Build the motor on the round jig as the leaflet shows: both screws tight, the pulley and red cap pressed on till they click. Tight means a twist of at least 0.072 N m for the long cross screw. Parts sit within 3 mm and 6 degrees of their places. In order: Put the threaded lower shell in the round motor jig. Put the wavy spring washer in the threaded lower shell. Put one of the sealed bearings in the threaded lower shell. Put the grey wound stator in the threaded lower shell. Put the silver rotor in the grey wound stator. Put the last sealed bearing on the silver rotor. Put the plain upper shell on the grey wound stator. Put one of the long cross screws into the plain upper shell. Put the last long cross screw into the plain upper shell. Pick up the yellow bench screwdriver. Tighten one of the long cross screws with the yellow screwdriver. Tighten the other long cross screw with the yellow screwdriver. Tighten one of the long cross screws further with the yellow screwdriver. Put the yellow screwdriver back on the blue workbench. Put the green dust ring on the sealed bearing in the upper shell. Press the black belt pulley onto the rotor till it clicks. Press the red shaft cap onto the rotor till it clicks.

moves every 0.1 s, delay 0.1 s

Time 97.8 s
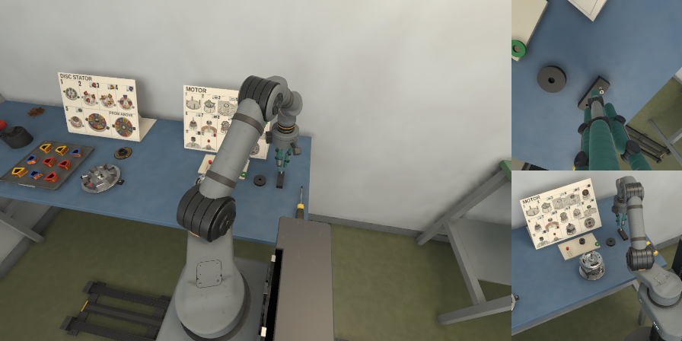C550 R524685407499600499537501593022e499579366

hold
hold
R499511500500500500500
R499521501
R499521501
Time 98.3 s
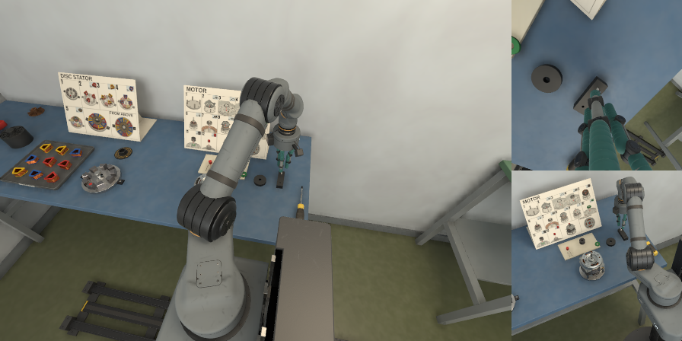C550 R525687408500600500535500594022e499581366

R500516501
R500508500
hold
hold
R500500500
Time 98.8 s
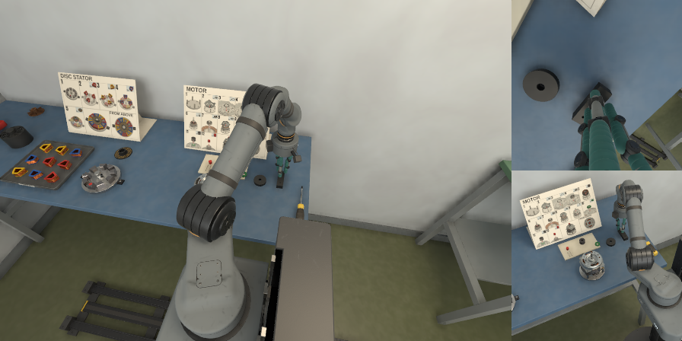C550 R525694408500600500535500594022e500585368

R500500500500500500486
hold
hold
hold
hold
hold
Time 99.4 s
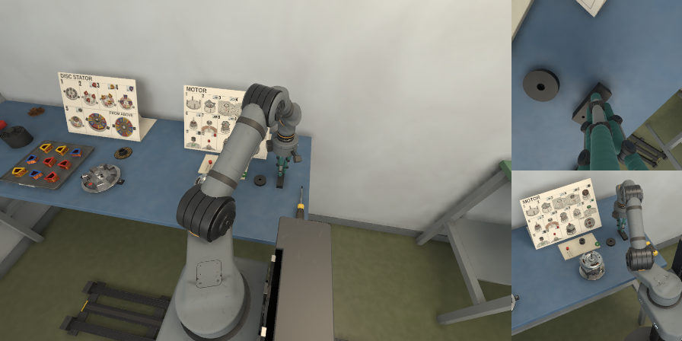C550 R525694408500600500535500594012e500585368

hold
R500500500500500500505
hold
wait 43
R500494500
R500488500
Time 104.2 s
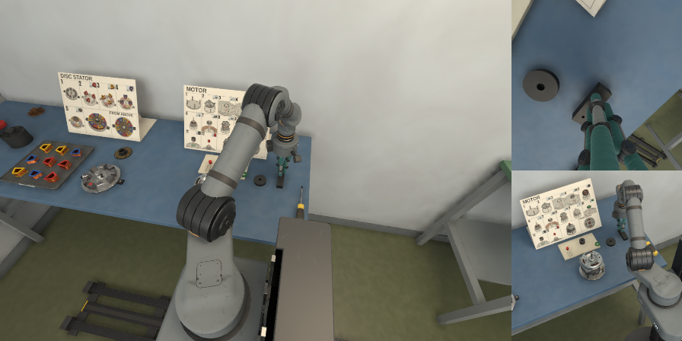C550 R525694408500600500535500593011e500585368

R500483499
R499481499
R494478496500497500500
R487475491500494500500
R475473482501489500500
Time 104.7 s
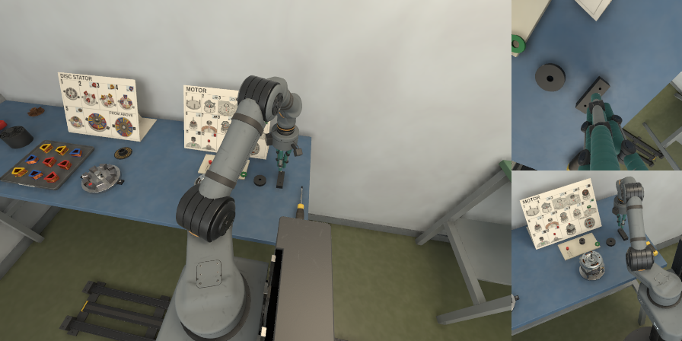C550 R523684406500600501532499595011e498578365

R464475475501485500500
R459478471501482499500
R456482469500480500500
R455486468500479500500
R455488467501478501500
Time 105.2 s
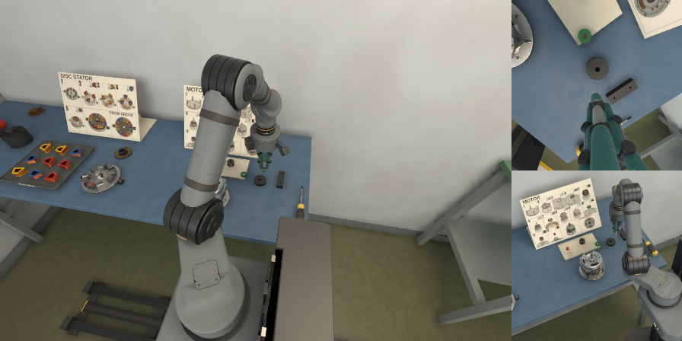C550 R502671392501600505501495600011e483561351

R454490467501477501500
R454492468501478501500
R454494467501479501500
R455496467500481501500
R455500468500483501500
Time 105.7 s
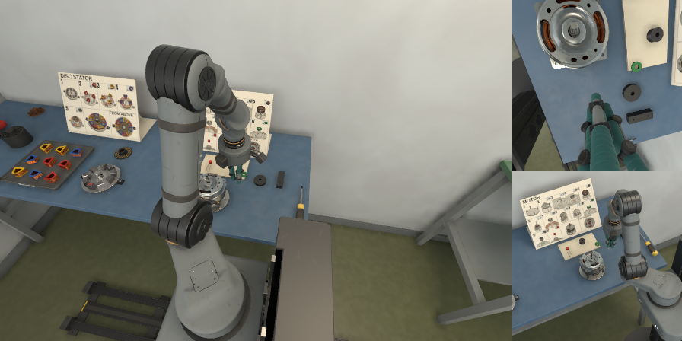C550 R477667375497600509461491592011e466550334

R458505471500486501500e475496480
R473512481500492501500e484502495
R487517491500496501500e494506508
R497513498
hold
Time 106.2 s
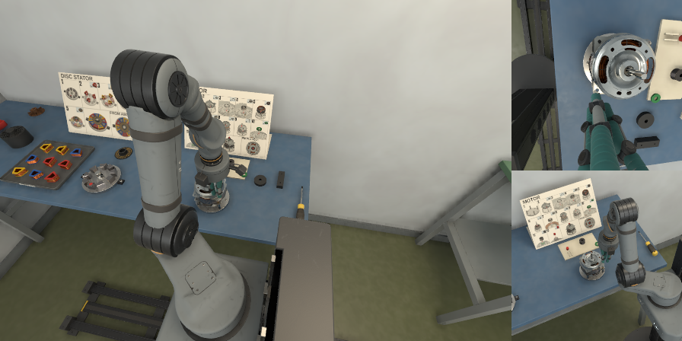C550 R461673364494599509445490583011e456549328

hold
hold
hold
R500501500
R498503500499500499500
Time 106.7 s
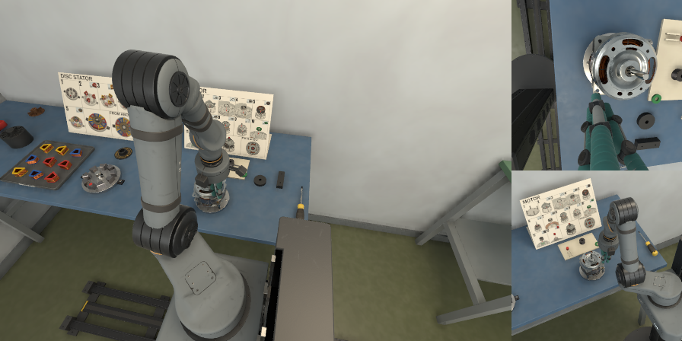C550 R461673364494599509445490583011e456549329

R497506501499500498500
R497509502
R498510501499500499500e497507508
R500511501497500498500
R499512501496500497500
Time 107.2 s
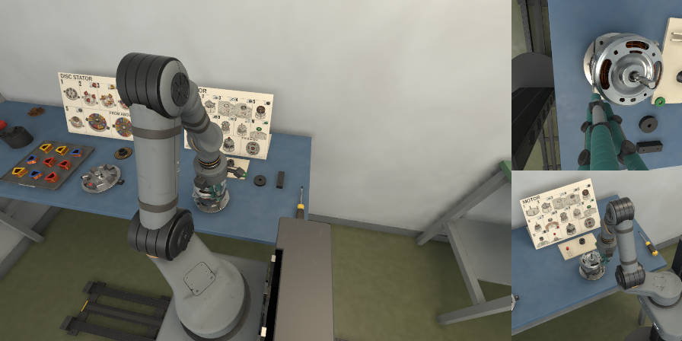C550 R460677365497600506445493583011e454552332

R499511502497500498500
R500508501499500498500
R500503500500500499500
hold
R500500500
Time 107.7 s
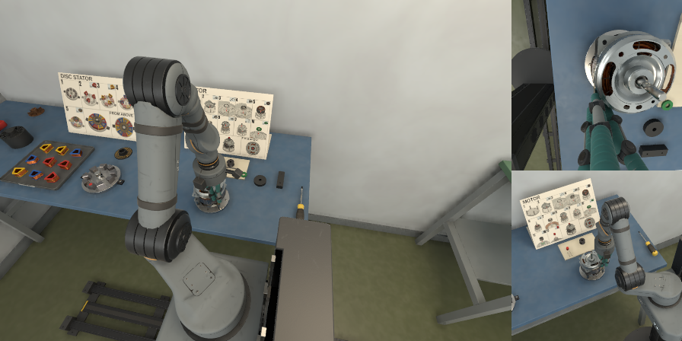C550 R460681365500600502445498583011e453555338

hold
hold
hold
hold
hold
R499501501
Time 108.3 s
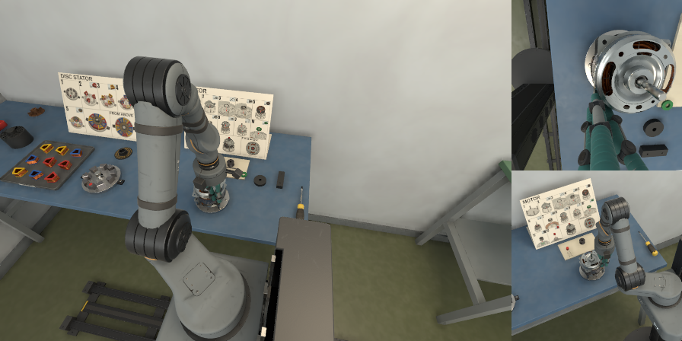C550 R460681365500600502445498583011e453555338

hold
hold
hold
R500500500500500500514
R500500500500500500504
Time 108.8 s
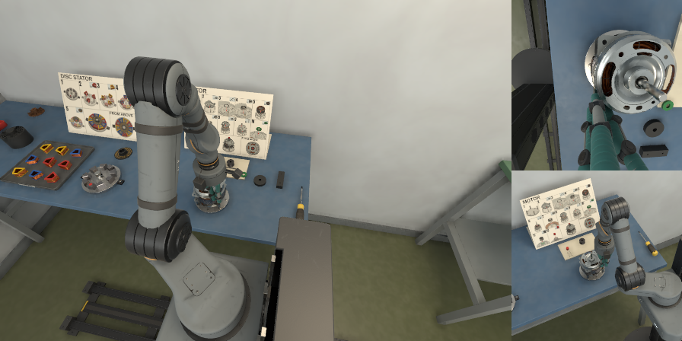C550 R460682365500600502445498584011e453555338

hold
hold
hold
hold
R499493501
R499485501
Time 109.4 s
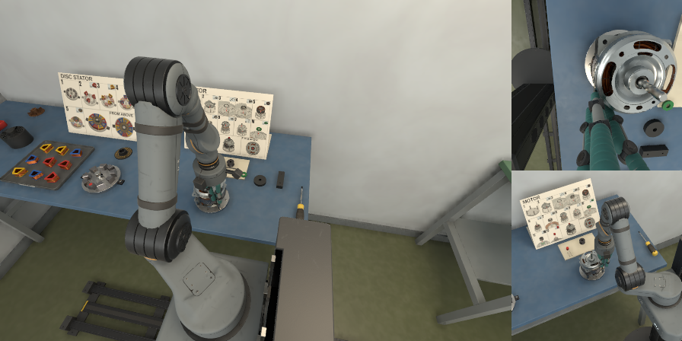C550 R460681365500600502445498584015e453555338

R500480501
R503479500500501500500
R516485497500503500500
R532494493499506500540
R547502489499511500500
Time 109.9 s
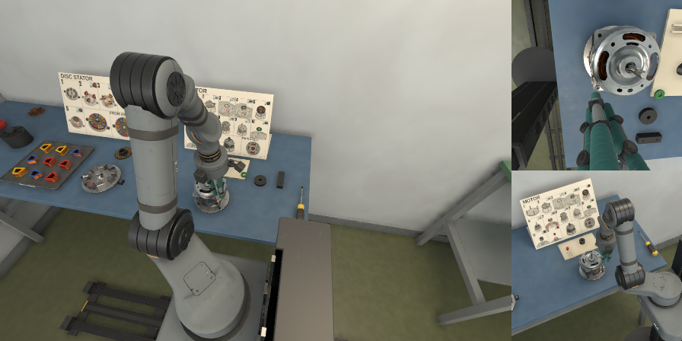C550 R465672364500600502448498585016e454551331

R556505488499515500500
R560507487499518500500
R560508487499519500500
R559510487499520500500
R559511487499520499500
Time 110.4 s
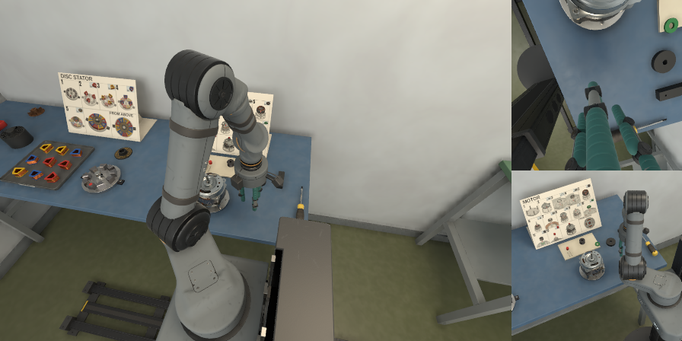C550 R496676357499600501477499597054e473552333

R559512487500520499500
R558513487500519499500
R557514487499517499500
R554516488499515499500
R541517492500511499500
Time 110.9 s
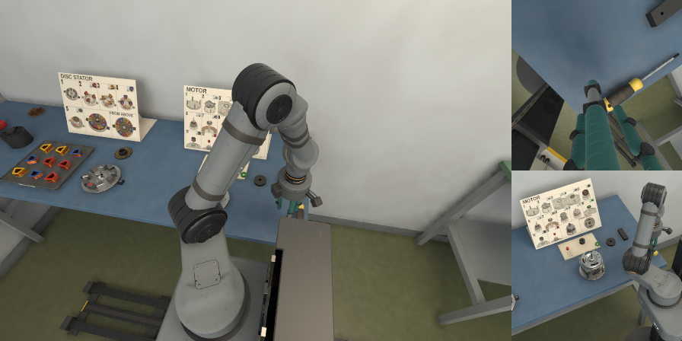C550 R527683349499600500512500599055e499558334

R527516495500507499500
R512509497
R503502500
hold
hold
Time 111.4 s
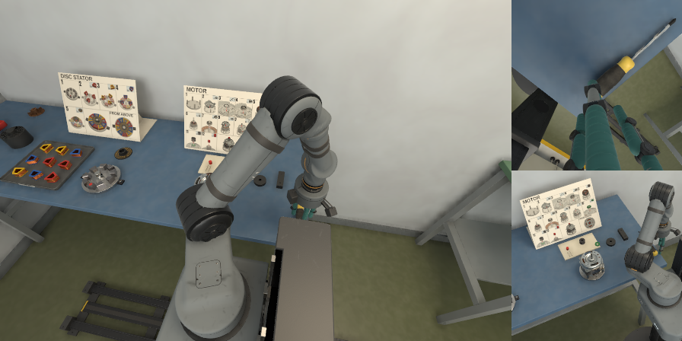C550 R537688347500600500521500598055e511564334

R499511501
R499521502
R500524502
R500523501
R499519500
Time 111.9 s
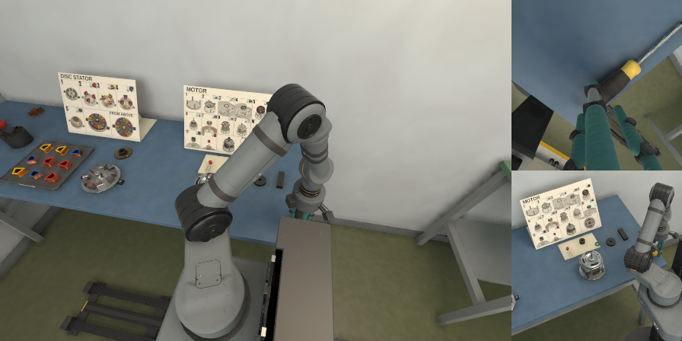C550 R537697348500600499521501598055e514569337

R499513500
R500507500
hold
hold
R500500500500499500460
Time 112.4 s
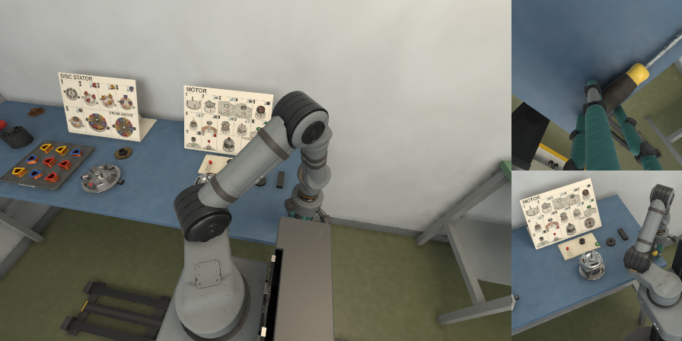C550 R537702348500600500521500598055e517574339

hold
hold
hold
hold
hold
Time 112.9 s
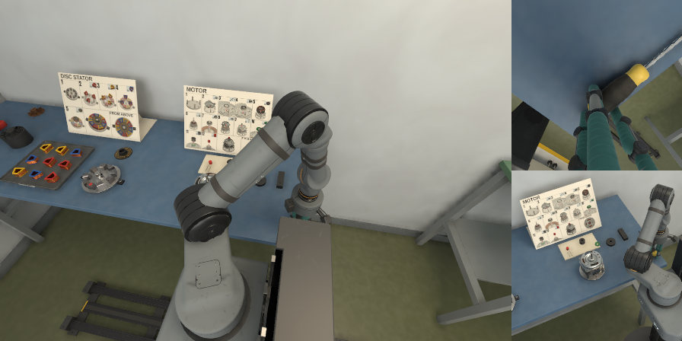C550 R537702348500600500520500598039e517574339

hold
hold
hold
hold
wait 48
R493487502495500501500
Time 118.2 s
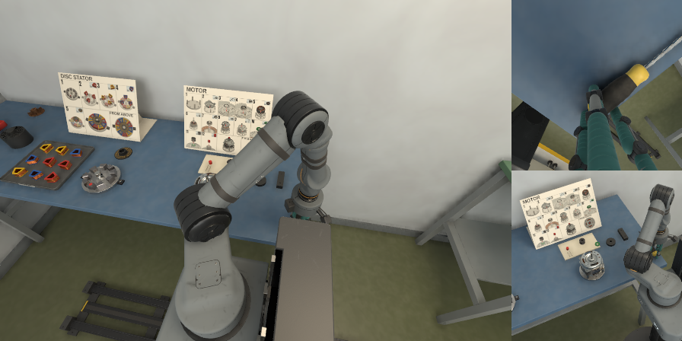C550 R537702348500600500520500598039e517574339

R486474504489500503500
R481464505483501503500
R477458505479502503500
R475455506477505504500
R473456506476509506500
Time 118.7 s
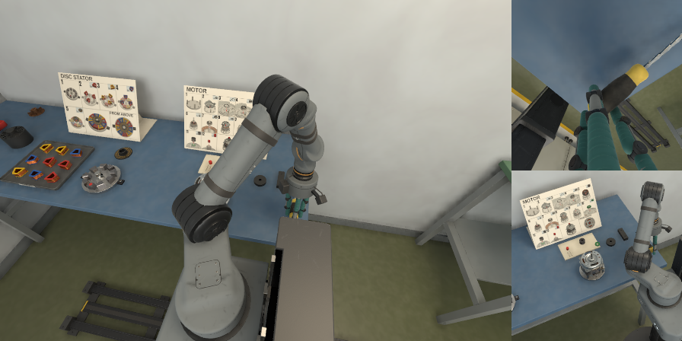C550 R529687350495597477521523595038e506568346

R473460506476514508500
R472464507476519509500
R473469507478522511500
R474474506480523512500
R475479505481524513500
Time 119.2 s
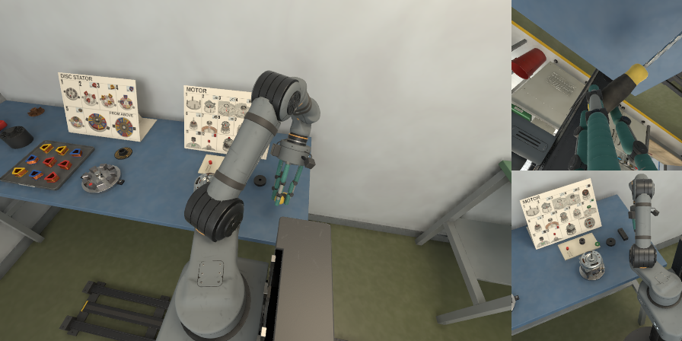C550 R514666354469577444537564567038e508574359

R474483506482524514500
R474486506483523516500
R474489506484523519500
R473494506485520521500
R473499507485516521500
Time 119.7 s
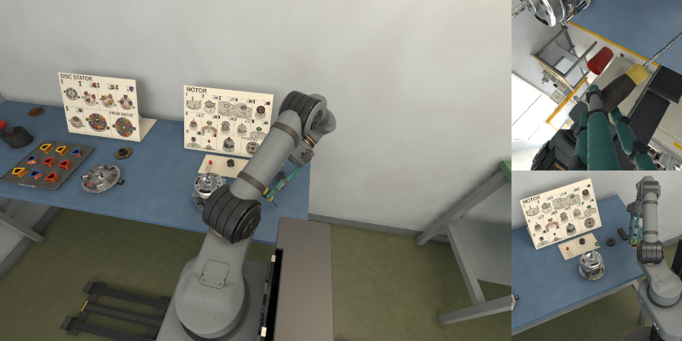C550 R501657358427542446534591526038e525589363

R479502506489510517500
R487505504494506510500
R494507501497503504500
R498508500499501501500
hold
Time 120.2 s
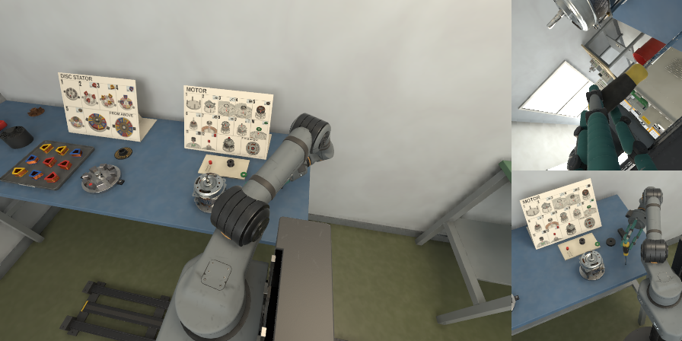C550 R492658361411512455511599505038e532605365

hold
hold
hold
R506505501
R510505504503499497500
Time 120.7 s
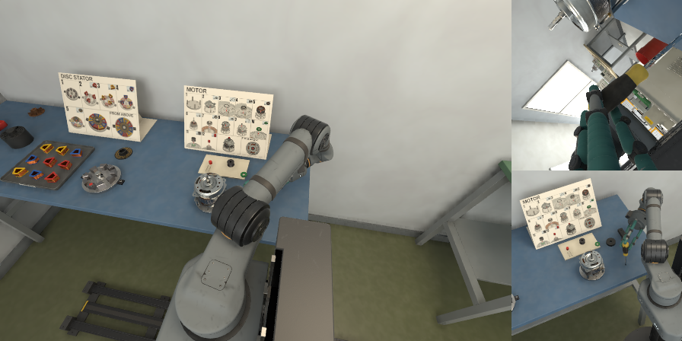C550 R491658361411511456510599504038e532606365

R515506507507499489500
R518507509511499482500
R514508507514499478500
R508508505515499478500
R503507504515499478500
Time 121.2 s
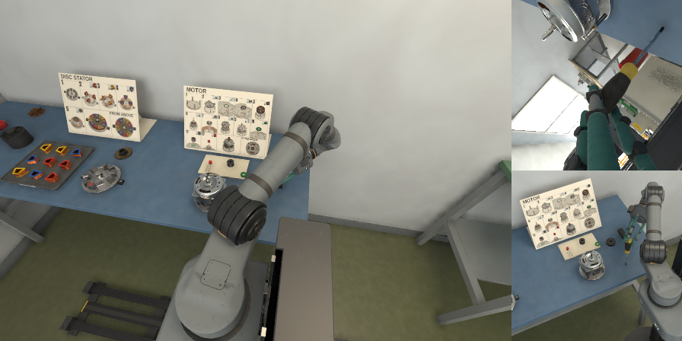C550 R497659364416533457531594513039e529596363

R500507502515499478500e459457481
R498507502515499478500e456460479
R497507502515499478500e453463476
R497507502515498479500
R496507503515499479500
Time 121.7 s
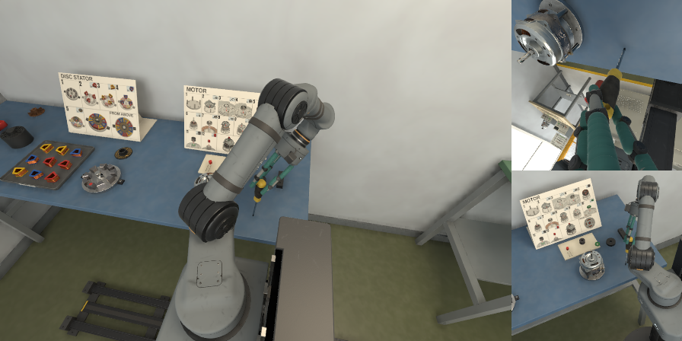C550 R498660364440573468566568531039e508573354

R497506502514499479500
R497506501513499478500
R498506502513500479500
R498506502512500480500
R499504502508500487500
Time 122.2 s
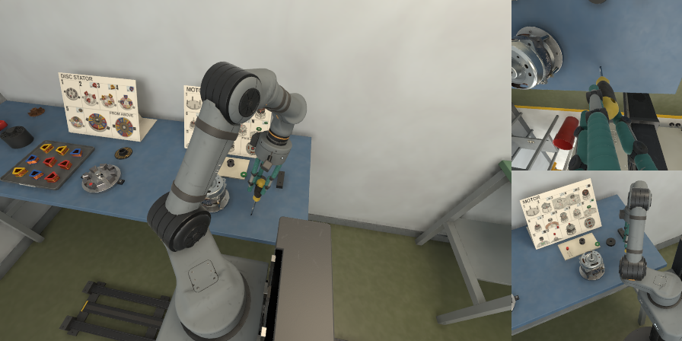C550 R497662363474596486585530543039e482559339

R499503502
hold
R501503502
hold
hold
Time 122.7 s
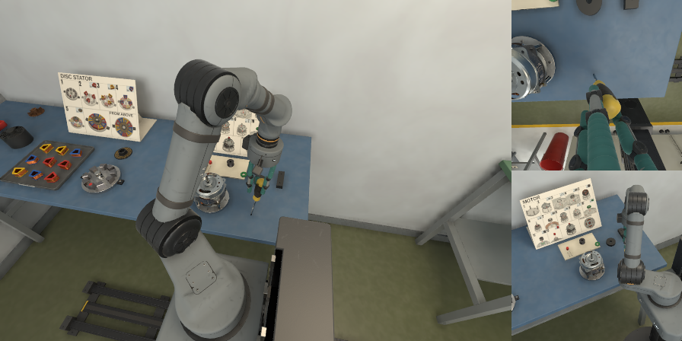C550 R496662363484598492588518544038e475556334

hold
R499489502501497500500
R497474503501493499500
R490459505501486498500
R481452509501478498500
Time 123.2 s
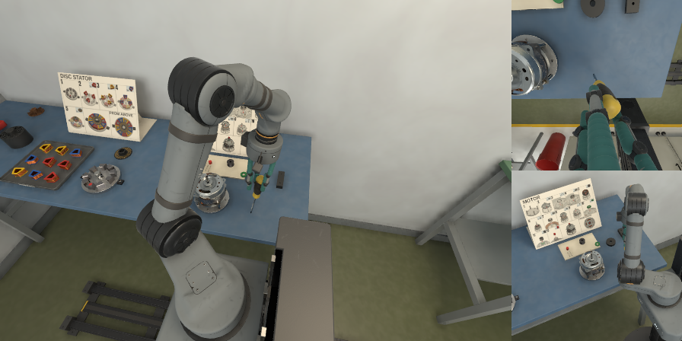C550 R496657363486599492586516549038e472554331

R472454515501471498500
R465460519502468498500
R459466522503465498500
R455471523504463498500
R452475525504463499500
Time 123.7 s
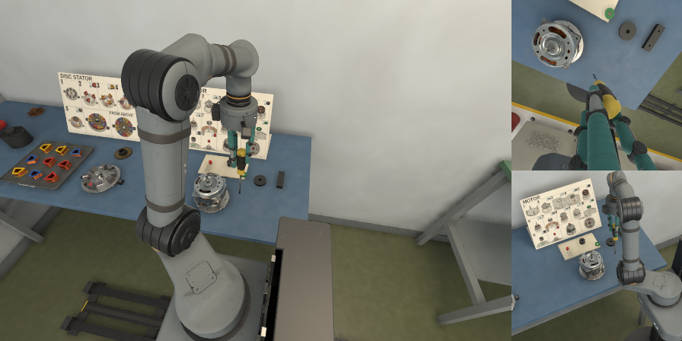C550 R480634372495600491549510587038e459548326

R451480526504464500500
R450486527504466500500
R450492526504469501500
R454503523503475501500
R462515520503481501500
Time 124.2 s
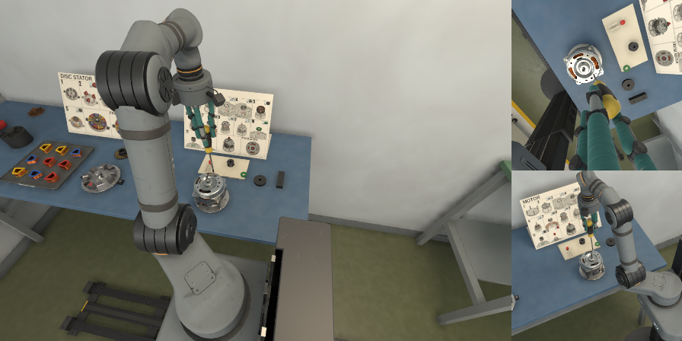C550 R453624386501600497485503599038e448549330

R477522512502489502500
R493523504
R500514500501500501500
hold
R501500500
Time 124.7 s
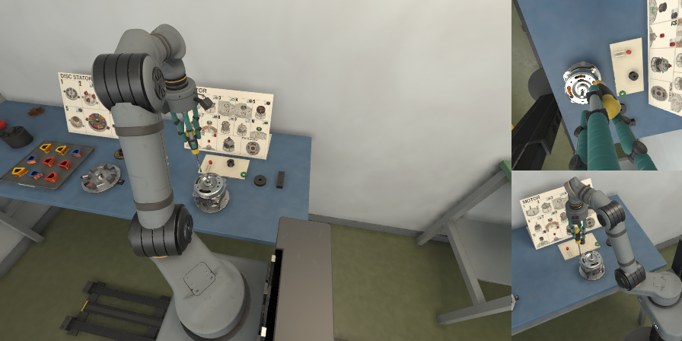C550 R443633392500600499467500594038e444552334

hold
hold
hold
hold
hold
hold
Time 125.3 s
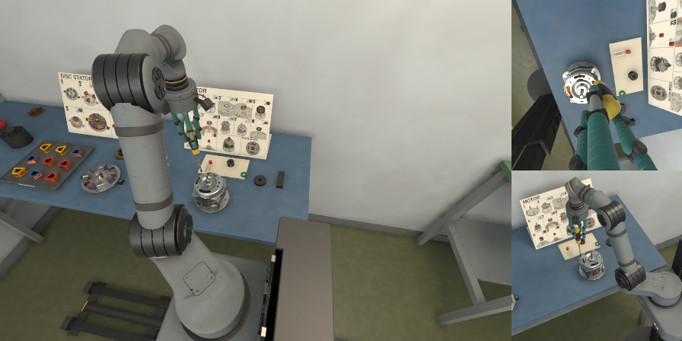C550 R443633392500600500467500594038e444552334

hold
R499506499500483500500
R498511499500469500500
R499510500500478500500
R500508500500493500500
R500508500
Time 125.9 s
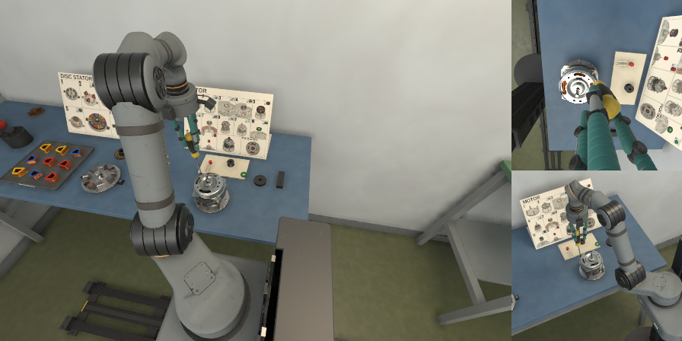C550 R443637392500600500440500580038e444552334

R499508499500504500500
R499505498501525500500
R498503497500547500500
R497503498500556501500
R497503498499558501500
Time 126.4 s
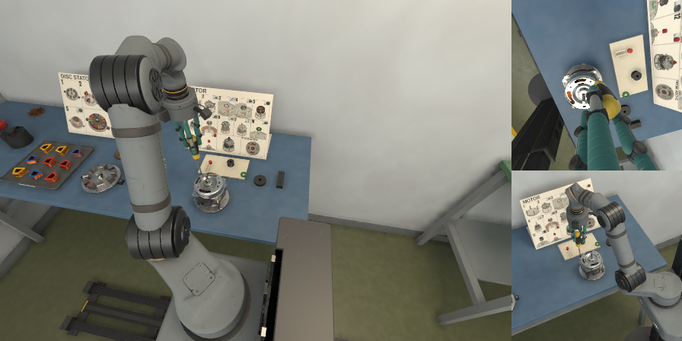C550 R442639392500600501483499599038e443552334

R496503498499558501500
R495503499499558501500
R494503499499559501500
R494503500499558501500
R495503502500559502500e495509503
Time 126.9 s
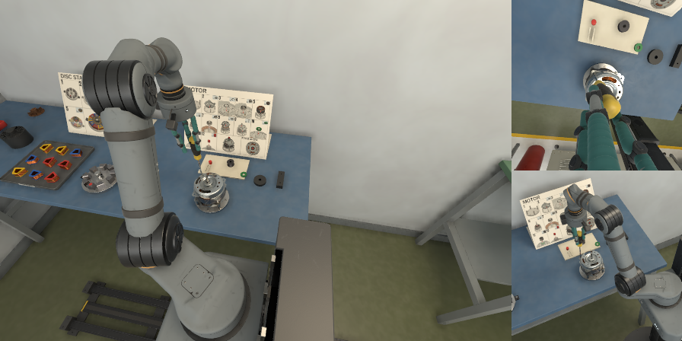C550 R440639391501600501580498559038e440554333

R495503503500559502500
R496503503500558502500
R498503504500558502500
R499503505501559502500
R500503505501559502500
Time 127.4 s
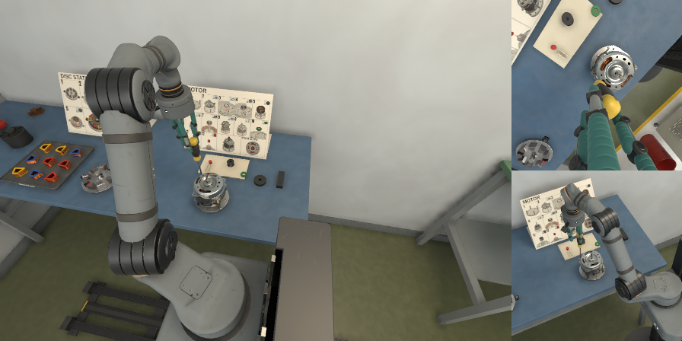C550 R439639394502600500589498455038e438558335

R501504504501558502500
R502504504501559502500
R503504503502558502500
R504504502502559501500
R504504501501558501500
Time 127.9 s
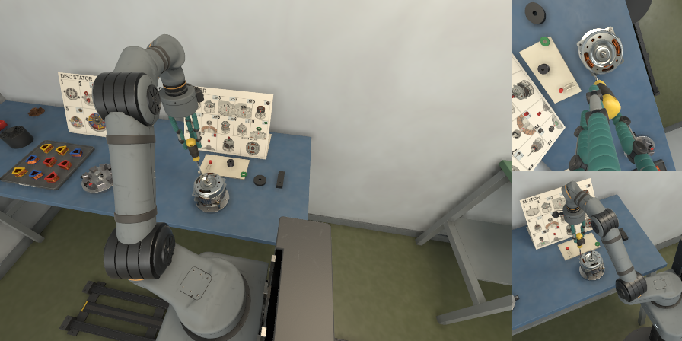C550 R441639395501600499500499400038e438561337

R504504501501559501500
R504504499501559500500
R503504498501554500500
R502504499501534500500
hold
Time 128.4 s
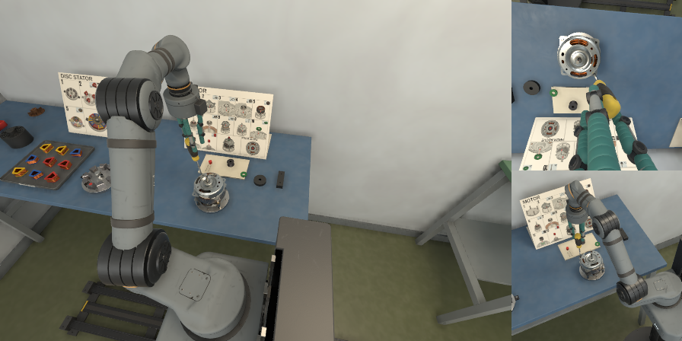C550 R443639394499600500414499449038e439563337

R500504502500502499500
hold
hold
hold
R500499501
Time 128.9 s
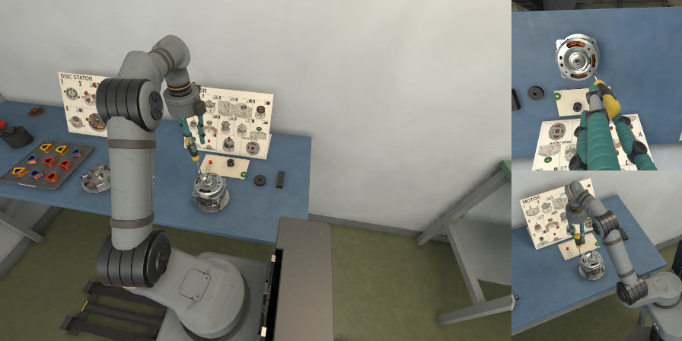C550 R443639394500600500412500453038e439563337

R500494502500496499500
R498493503500476500500
R497497502500454500500
R496500501500444500500
R494500501500443500500e498498500
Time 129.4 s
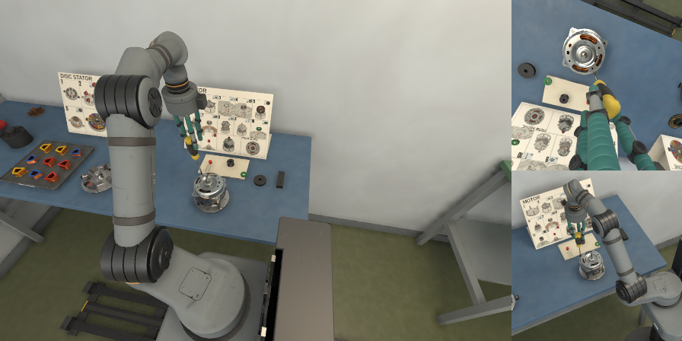C550 R443637395501600500443500418038e439562336

R494499501500442500500
R495499499499443500500
R496500497499443500500
R497500497499442500500
R497499496499442500500
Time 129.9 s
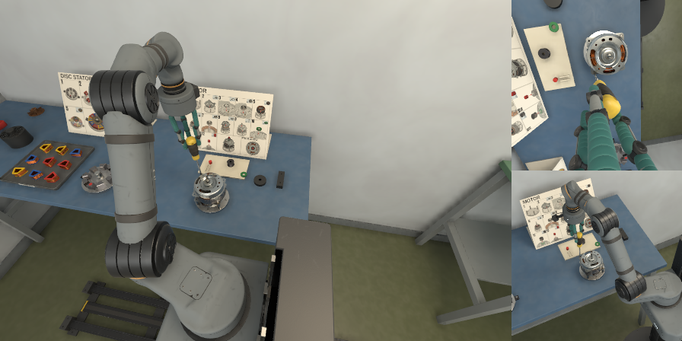C550 R440637394500600500548500412038e438559336

R498499496499442500500
R498500495499443500500
R500500495499443500500
R501500495499442500500
R502500496499443500500
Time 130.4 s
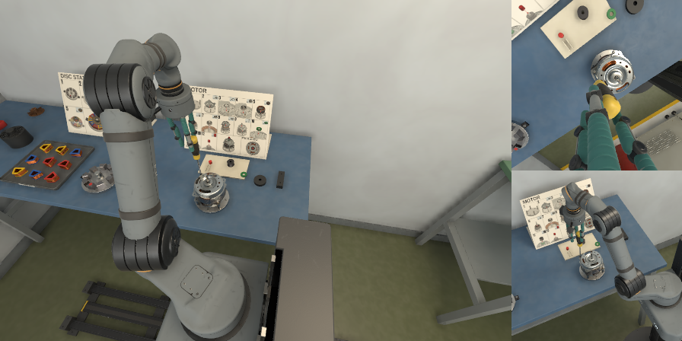C550 R439637392500600500600500504038e439556334

R503500496499443500500
R504500497499442500500
R504500498499443500500
R505499499500443500500e503498499
R505499500500442499500
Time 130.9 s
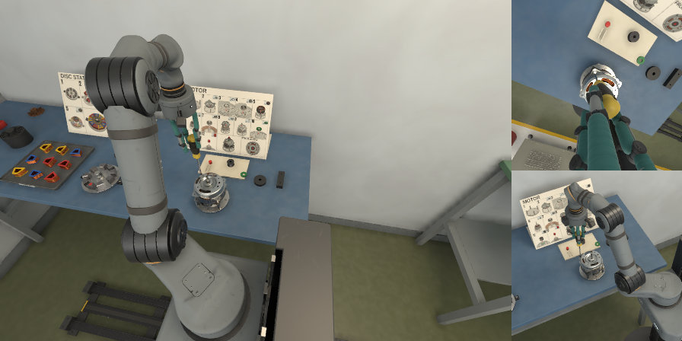C550 R441637391500600500542500591037e441553333

R504500500500442499500
R503500502499443499500
R504500503499447500500
R503500501500467500500
R500500500500489500500
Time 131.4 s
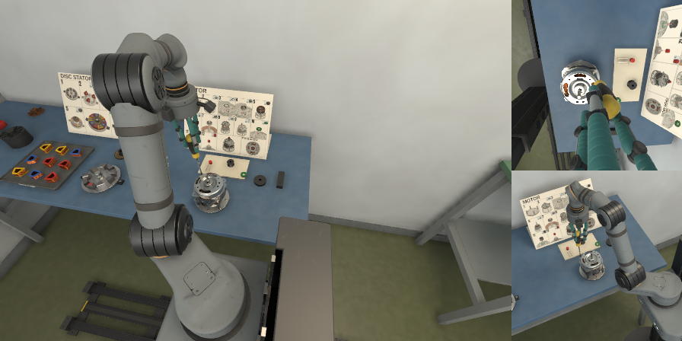C550 R443638391500600500444500583038e444552334

hold
R500500500500500500500
hold
hold
R500499500
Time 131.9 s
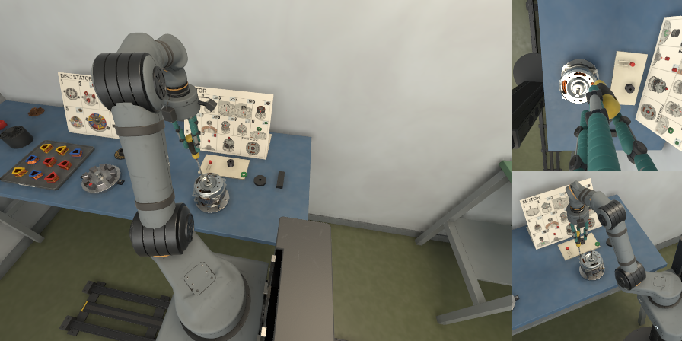C550 R443638391500600500440500580038e444551334

R499500500
R499504500
R500509499500503500500
R499507498500522500500
R497503497500544500500
